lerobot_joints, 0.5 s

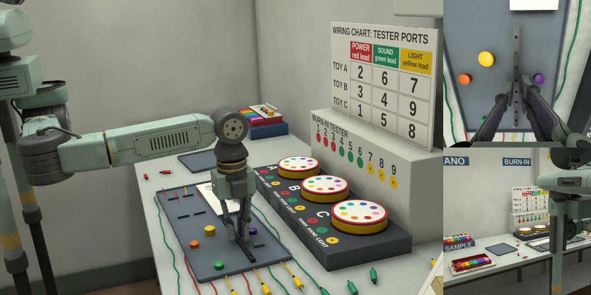R joints 89 92 -87 91 -87 93 -92, 628 -383 25, 0 0 -100, 100 6 0, 14. Torso joints 618. Base. Camera 420 -1267 522, 20 93 -31, 97 -24 -9
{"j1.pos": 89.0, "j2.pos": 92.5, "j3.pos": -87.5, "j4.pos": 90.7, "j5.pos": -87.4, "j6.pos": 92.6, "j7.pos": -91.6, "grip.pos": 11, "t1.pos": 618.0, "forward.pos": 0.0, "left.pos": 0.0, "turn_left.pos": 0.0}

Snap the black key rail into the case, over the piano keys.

{"j1.pos": 89.0, "j2.pos": 92.5, "j3.pos": -87.5, "j4.pos": 90.7, "j5.pos": -87.4, "j6.pos": 92.6, "j7.pos": -91.6, "grip.pos": 5, "t1.pos": 618.0, "forward.pos": 0.0, "left.pos": 0.0, "turn_left.pos": 0.0}
